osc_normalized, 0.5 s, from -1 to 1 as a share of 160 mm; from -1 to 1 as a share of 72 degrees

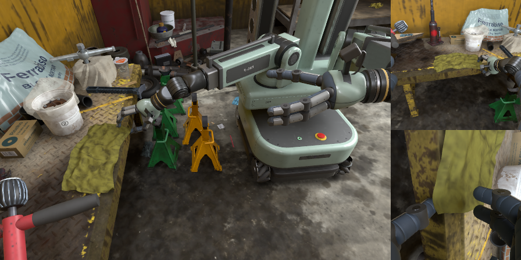R 254 -776 458, 9 -83 -55, 2 -55 84, 38, tips 0 -28 146, 12 27 147, -12 27 147. L 540 -370 759, -27 -95 -18, -96 28 0, 126, tips 0 75 145, 12 -74 147, -12 -74 147. Camera 916 -546 1024, -73 3 -68, 8 100 -4

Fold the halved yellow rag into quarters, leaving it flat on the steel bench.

[0.002, 0.017, 0.073, 0.000, 0.000, 0.000, 0.67, 0.000, 0.046, 0.000, 0.000, -0.044, 0.000, 0.000, -0.044, 0.000, 0.000, 0.000, 0.000, 0.000, 0.000, 0.000, -1.00, 0.000, 0.000, 0.000, 0.000, 0.000, 0.000, 0.000, 0.000, 0.000]
